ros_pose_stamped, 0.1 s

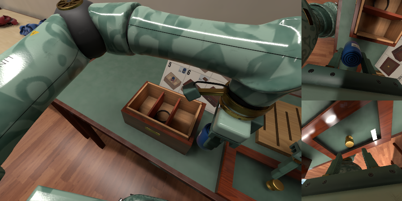R 260 -332 94, -33 23 -91, -58 -82 0, 56. L 321 -117 176, 0 -1 -100, 94 -34 0, 49. Base. Camera 165 12 469, 63 11 -77, 17 -99 0
right_pose: {position: {x: 0.2599, y: -0.3322, z: 0.0938}, orientation: {x: -0.932, y: 0.296, z: 0.199, w: 0.063}}
right_gripper: {position: 0.0557}
left_pose: {position: {x: 0.3209, y: -0.1172, z: 0.1756}, orientation: {x: 0.819, y: 0.573, z: -0.002, w: 0.002}}
left_gripper: {position: 0.0490}
base: {forward: 0.0000, left: 0.0000, turn_left: 0.000}

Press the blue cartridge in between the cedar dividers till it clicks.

right_pose: {position: {x: 0.2599, y: -0.3319, z: 0.0939}, orientation: {x: -0.932, y: 0.296, z: 0.199, w: 0.062}}
left_pose: {position: {x: 0.3577, y: -0.0809, z: 0.1862}, orientation: {x: 0.819, y: 0.574, z: -0.001, w: 0.000}}
left_gripper: {position: 0.0390}
